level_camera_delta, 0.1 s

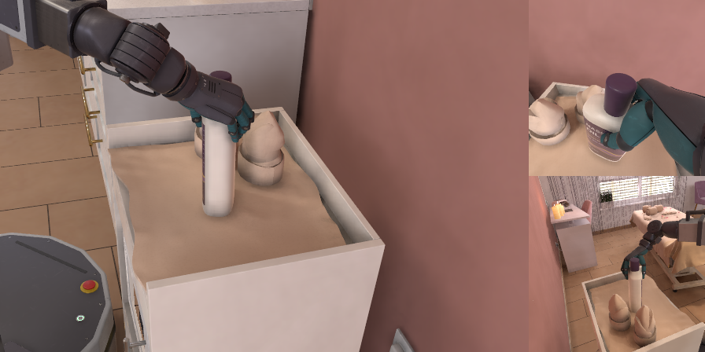R -38 525 924, 3 89 46, 100 -5 1, 53, tips 15 9 123, 21 78 123, 4 77 123, -13 76 119, -27 72 108. Camera 708, 4 57 82, 100 -7 0

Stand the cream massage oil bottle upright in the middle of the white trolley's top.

R501500500500500500485t500526494i499486498m500489497r500494499l500500500
